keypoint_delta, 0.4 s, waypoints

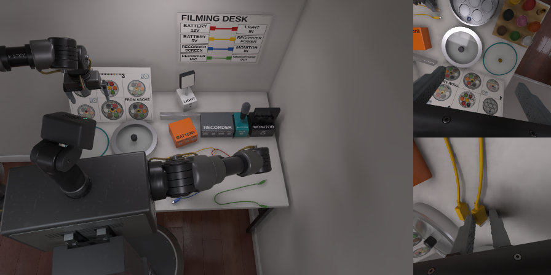R -69 1355 604, -39 83 39, 34 52 -78, 23. L -359 906 666, 0 100 0, -98 0 -18, 110. Base. Camera 1381, 7 87 50, 100 -8 0

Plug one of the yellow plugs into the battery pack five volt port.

R497506509502504495499499502 L500500502501501499501501499 B500500500
